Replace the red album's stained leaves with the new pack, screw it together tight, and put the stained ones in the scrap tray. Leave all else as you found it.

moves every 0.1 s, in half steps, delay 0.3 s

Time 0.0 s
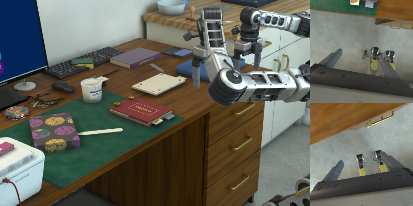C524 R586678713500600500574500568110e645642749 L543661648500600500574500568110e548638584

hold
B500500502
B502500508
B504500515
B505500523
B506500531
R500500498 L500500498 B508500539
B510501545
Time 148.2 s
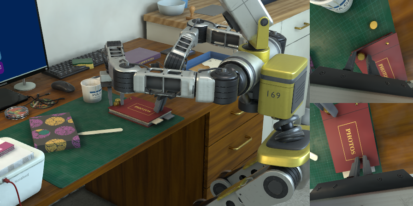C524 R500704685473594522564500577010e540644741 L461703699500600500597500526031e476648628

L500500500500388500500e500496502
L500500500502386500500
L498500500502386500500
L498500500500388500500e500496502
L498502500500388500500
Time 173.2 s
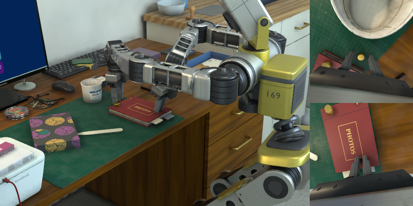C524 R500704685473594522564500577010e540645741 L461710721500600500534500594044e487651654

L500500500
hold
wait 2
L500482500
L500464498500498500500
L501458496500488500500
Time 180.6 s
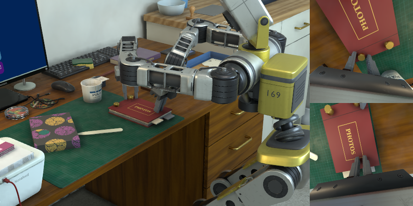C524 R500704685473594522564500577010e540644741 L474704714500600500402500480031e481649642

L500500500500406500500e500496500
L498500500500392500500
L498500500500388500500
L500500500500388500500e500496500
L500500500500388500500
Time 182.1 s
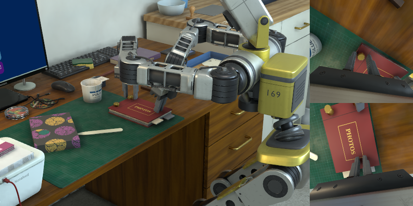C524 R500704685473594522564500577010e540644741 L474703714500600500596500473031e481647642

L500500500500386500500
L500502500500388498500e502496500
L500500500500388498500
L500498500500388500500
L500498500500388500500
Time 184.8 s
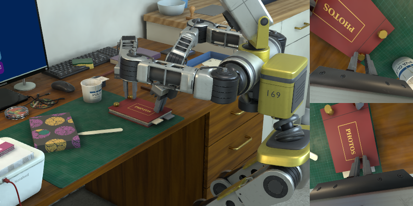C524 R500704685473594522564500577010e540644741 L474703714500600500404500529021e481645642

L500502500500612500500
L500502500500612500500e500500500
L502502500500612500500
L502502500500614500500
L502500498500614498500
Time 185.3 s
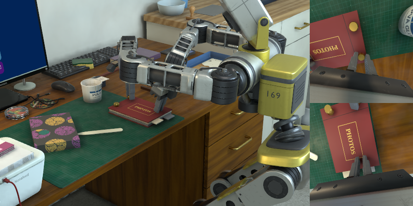C524 R500704685473594522564500577010e540645741 L474703714500600500469500595021e481646642

L502502498498612498500e500500502
L502502498498612500500
L502502498500614500500
L502500498500614500500
L500500498498612500500e501498504
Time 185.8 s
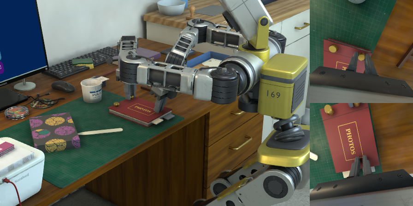C524 R500704685474594522564500577010e540644741 L474703714500600500566500575021e481647642

Re500510502 L500500498498612500500
L500500498498612500500
L500500498498612500500e502500500
Re500504500 L500502498500612500500
L498502498500614500500
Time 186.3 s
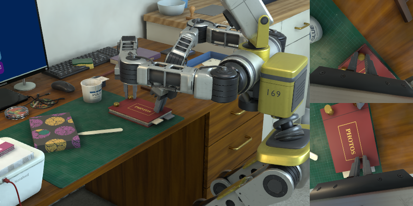C524 R500704685473594522564501577010e540644741 L474703714500600500598500480021e481647642

L498502498500614500500
L498502498498612500500
L500502498500612500500
L500502500500612500500
L500502500500612500500e500498502
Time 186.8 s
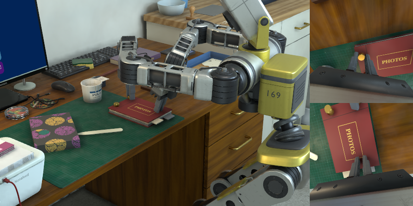C524 R500704685473594522564500577010e540645741 L474703714500600500531500405021e481647642

L500502500500612500500
L500502500500614500500
L500502500500610500500
L498502500500594500500
Re500506500 L498502500500574500515e500496500
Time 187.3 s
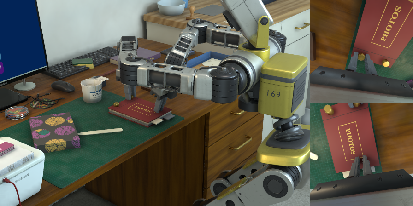C524 R500704685473594522564500577010e540645741 L474703714500600500434500425021e481648642

L498502500500542500510
hold
hold
hold
hold
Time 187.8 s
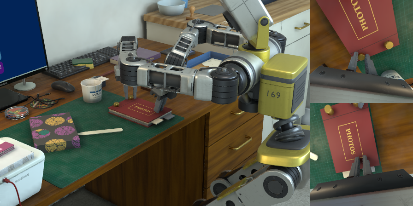C524 R500704685473594522564500577010e540645741 L474703714500600500402500481021e481648642

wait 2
L500500502500472500500
L500500502500442500500
L500500500500416500500
Re500504502 L500500498500398500500e500496498
L500502500500388500500
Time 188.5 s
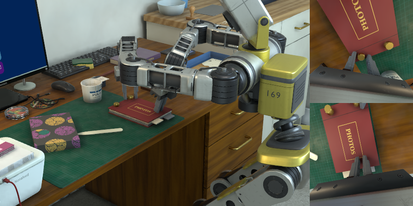C524 R500704685473594522564500577010e540645741 L474704714500600500404500473031e481649642

L500502500500388500500
L500500500500388500500e500496500
L498500500500386500500
L498500500500386500500
L500502500500388500500e500496502
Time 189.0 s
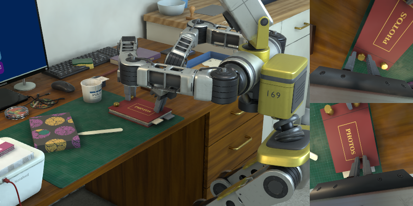C524 R500704685473594522564500577010e540645741 L474704714500600500463500407031e481649642

L500500500500388500500
L500498500500388500500
L500500498500388498500
L500500500500388498500e500494502
L500500500500388500500
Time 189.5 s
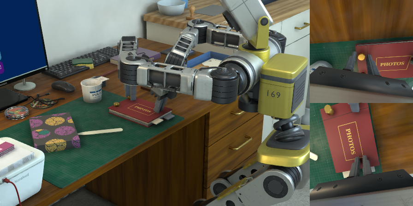C524 R500704685473594522564500577010e540645741 L474703714500600500562501422031e481648642

L500500502500388500500
L500502500500386500500e501498504
L498500500500386500500
L500500500500388500500
L500500500500388498500e500496502
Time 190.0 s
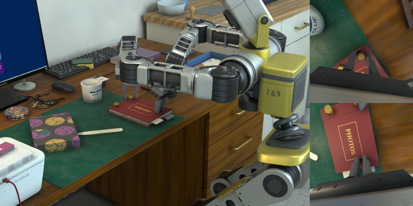C524 R500704685473594522564500577010e540645741 L474703714500600500599500514031e481648642

L500500500500388500500
L498500500500388500500
L500502500500388500500e502496500
L498502500500386500500
L500500500500386500500
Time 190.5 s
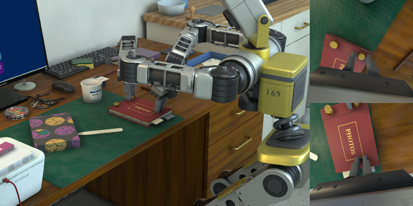C524 R500704685473594522564500577010e540644741 L474703714500600500537500593031e481646642

L500498500500388500500
L500500500500388500500e500492500
L500502502500390500500
L500502500500406500500
L500502500500428500500
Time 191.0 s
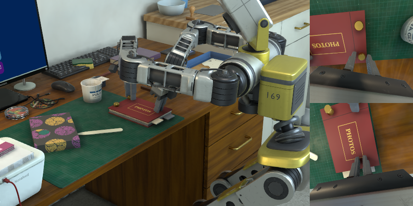C524 R500704685473594522564500577010e540646741 L474703714500600500439500579031e481646642

L498500500500458500500
hold
hold
L500502500500502500469
hold
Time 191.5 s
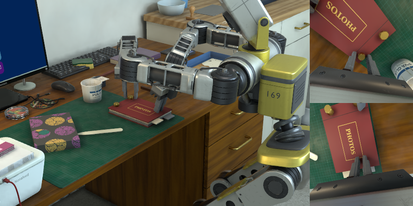C524 R500704685473594522564500577010e540645741 L474703714500600500401500516031e481645642

hold
hold
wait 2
L500500500500528500500e500494498
L500500500500558500500
L500500500500584500500
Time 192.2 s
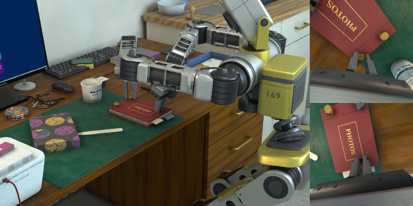C524 R500704685473594522564500577010e540645741 L474703714500600500401500515021e481646642

L500500500500602500500
L500500500500612500500e500502500
L500500500500612500500
L500500500500612500500
L500502498500614500500e500498498
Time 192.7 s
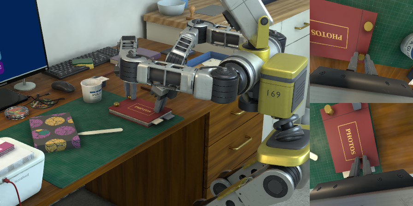C524 R500704685473594522564500577010e540645741 L474703714500600500433500574021e481646642

L500502498500614500500
L500502498500612500500
L500502498500612498500
L500502498498612500500e500502498
L500502498498612500500
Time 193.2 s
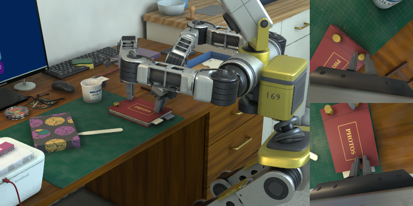C524 R500704685473594522564500577010e540646741 L474703714500600500531500595021e481646642

L500502498498612500500
L500502498498612500500e500500502
L500502498498614500500
L500502498498614500500
L500502498500612500500
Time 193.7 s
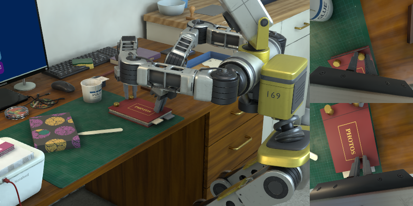C524 R500704685473594522564500577010e540645741 L474703714500600500598500522021e481648642

L500502498500612500500e500498498
L498502498498612500500
L498502498498612500500
L498502498500612500500e498500500
L498502498500614500500
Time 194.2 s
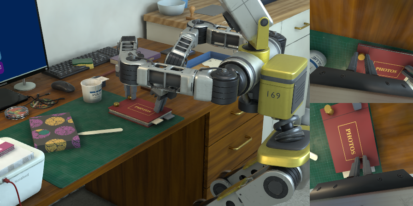C524 R500704685473594522564500577010e540645741 L474703714500600500567500426021e481648642

L498500498500614500500
L500500500500612500500
L500500500500612500500
Re500504498 L500500500500612500500e500496500
L500500500500610500500
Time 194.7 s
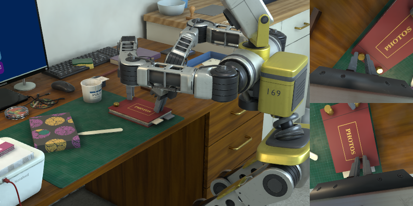C524 R500704685473594522564501577010e540644741 L474703714500600500470500405021e481648642

L500500500500594500500
L500500500500572500514
L500500500500542500510
hold
hold
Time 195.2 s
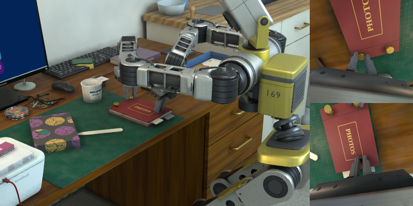C524 R500704685473594522564500577010e540644741 L474703714500600500405500469021e481649642

hold
hold
L500502500500472500500
Re500506500 L500502500500442500500e500494500
L500500500500414500500
L498500500500398500500
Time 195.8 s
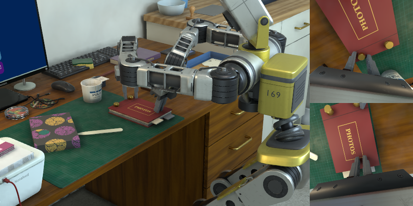C524 R500704685473594522564500577010e540644741 L474703714500600500402500478031e481649642

L498500500500390500500
L500500500500388500500e500494500
L500500500500386500500
L500500500500386500500
L500502500500388500500e500498502
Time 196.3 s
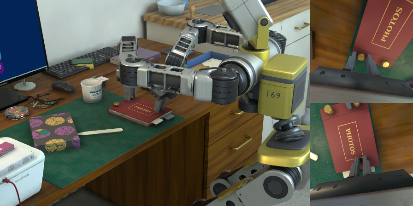C524 R500704685473594522564500577010e540645741 L474704714500600500454500411031e481649642

L500502500500388500500
L500500502500388500500
L500500500500388500500e500496502
L500500500500388500500
L498500500500386500500
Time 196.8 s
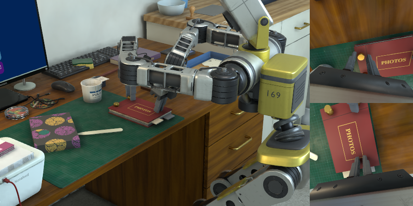C524 R500704685473594522564500577010e540645741 L474704714500600500554500416031e481648642

L498502500500386498500e500498502
L500502500500388500500
L500500500500388500500
L500502500500388500500e502496500
L498500500500388500500
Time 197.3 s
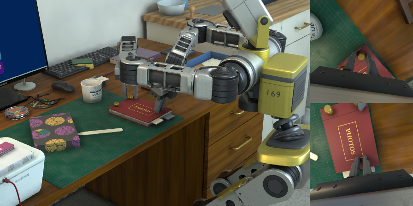C524 R500704685473594522564500577010e540644741 L474703714500600500600500504031e481648642

L500500500500388500500
L500498500500386500500
L500502500500386500500e500494500
L498502500500388500500
L498500500500388500500
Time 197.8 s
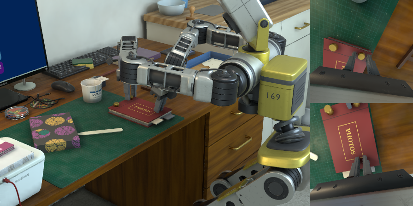C524 R500704685473594522564500577010e540645741 L474703714500600500547500588031e481647642

L500502500500388500500e500498500
L500502502502388500500
L498502502502388500500
L498502500500390500500e500494502
L498500500498406500500
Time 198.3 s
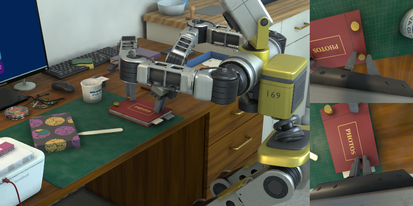C524 R500704685473594522564500577010e540645741 L474704714500600500447500585031e481646642

L500500500500428500500
L500502500500458500500
hold
hold
L500500500500500500469
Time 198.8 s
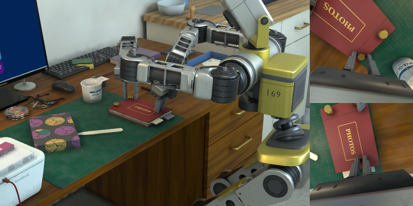C524 R500704685473594522564500577010e540644741 L474704714500600500402500518031e481645642

hold
hold
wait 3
L500500500500530500500
L500500500500560500500
L500500500500586500500e500498500
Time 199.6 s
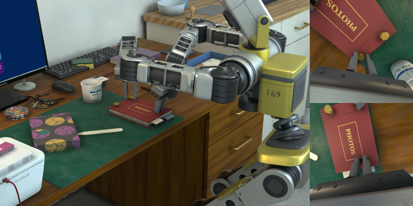C524 R500704685473594522564500577010e540644741 L474704714500600500401500515021e481645642

L500500500500602500500
L500500500500610500500
L500502500500612500500
L500502500500612500500e500500500
L500502500500612500500
